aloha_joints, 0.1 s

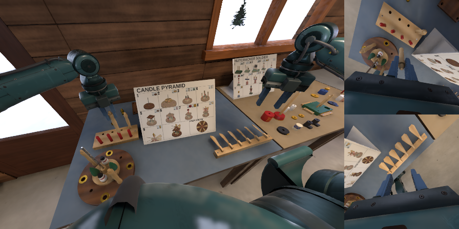R joints 124 93 -104 110 -85 110 52, 328 -472 279, -1 0 -100, -57 -82 1, 50. L joints 92 29 -86 88 91 -95 -103, 503 114 221, 1 0 -100, 31 -95 0, 17. Torso joints 394. Base. Head -17 43. Camera 108 -24 547, 69 -21 -69, -29 -96 0
[1.607, 0.501, -1.495, 1.532, 1.591, -1.660, -1.792, 0.15, 2.171, 1.623, -1.823, 1.915, -1.475, 1.917, 0.915, 0.45, 0.394, 0.000, 0.000, 0.000, -0.299, 0.758]

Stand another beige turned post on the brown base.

[1.566, 0.588, -1.490, 1.747, 1.583, -1.647, -1.853, 0.10, 2.171, 1.623, -1.823, 1.915, -1.476, 1.916, 0.915, 0.45, 0.394, 0.000, 0.000, 0.000, -0.302, 0.758]
